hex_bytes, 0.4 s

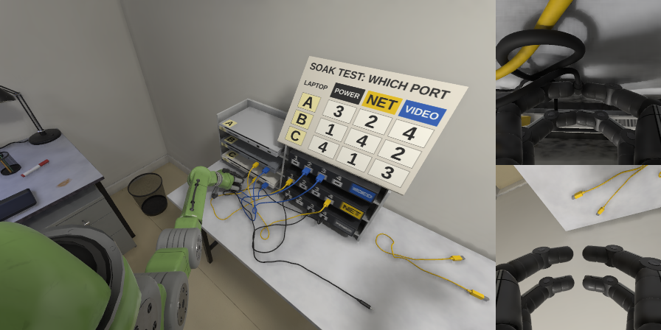R 589 436 166, 53 79 31, -50 0 87, 8, tips 18 -12 131, 18 12 131, -18 12 130, -18 -13 131. L -47 721 712, 53 62 58, -74 0 67, 6, tips 18 10 130, 18 -12 129, -18 -7 131, -18 3 131. Base. Head 25 41. Camera 1537, 0 66 75, 100 0 0

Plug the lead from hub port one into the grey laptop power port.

7FF807801800800800EE680080080080080080080080080080080080072680D74B800800800FFF8047F27FD80080F7FC800800800800800800800800800800800
